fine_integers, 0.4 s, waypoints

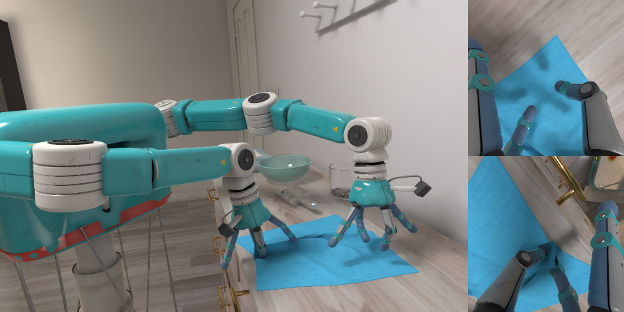R 450 131 875, 13 15 -98, -75 66 0, 0, tips 0 -6 125, 84 0 118, 0 7 125, -75 0 122. L 655 235 900, 9 -11 -99, 76 -64 14, 38, tips 0 25 124, 92 0 112, 0 -27 123, -94 0 110. Camera 788 -381 1215, -59 78 -20, 80 59 -9
44993,13125,87464,-12096,26959,1258,0,0,-554,12518,8360,0,11847,0,697,12492,-7514,0,12189,65495,23524,89990,27234,12668,486,3794,0,2453,12370,9212,0,11211,0,-2680,12346,-9435,0,11023

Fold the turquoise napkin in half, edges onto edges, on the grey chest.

44985,13119,87105,-12106,26986,1231,0,0,1382,11330,8446,0,11817,0,-1804,10820,-7525,0,12137,61622,27843,91929,27840,12628,-849,3624,0,2489,12372,9563,0,10874,0,-2534,12311,-9671,0,10797
